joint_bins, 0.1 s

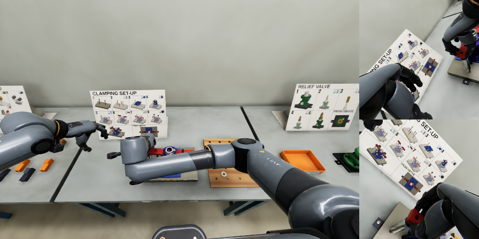R joints 53 14 -80 105 16 -100 95, 451 120 144, 0 -6 -100, 100 -4 1, 22, tips 17 27 124, 25 66 124, 6 66 125, -14 43 56. L joints -27 93 11 132 80 -40 7, 459 321 222, 0 0 -100, -85 53 0, 57, tips 17 -10 124, 27 -84 125, 6 -84 125, -13 -40 67. Torso joints 792. Base. Head -4 47. Camera 130 -5 688, 68 -4 -73, -6 -100 0

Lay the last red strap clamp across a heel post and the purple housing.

128 128 127 127 128 129 128 19 128 128 128 128 128 128 128 128 128 128 128 128 128 128 128 128 128 128 128 152 128 128 128 128 128 128 128 128 128 128 128 128 128 128 128 128 128 128
